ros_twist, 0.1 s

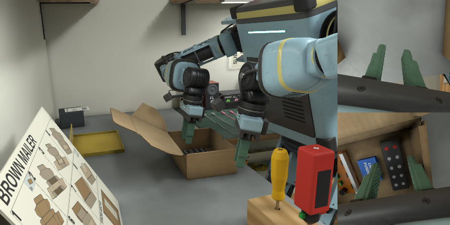R 338 -141 886, 18 -2 -98, -15 -99 0, 44. L 333 175 924, 16 -9 -98, -47 -88 0, 27. Base. Camera 753 798 1230, -34 -91 -24, -93 36 -3

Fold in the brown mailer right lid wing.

right_twist: {linear: {x: -0.003, y: -0.031, z: 0.130}, angular: {x: 0.18, y: -0.04, z: -0.18}}
right_gripper: {position: 0.044}
left_twist: {linear: {x: 0.000, y: 0.000, z: 0.000}, angular: {x: 0.00, y: 0.00, z: 0.00}}
left_gripper: {position: 0.027}
cmd_vel: {linear: {x: 0.000, y: 0.000}, angular: {z: 0.00}}
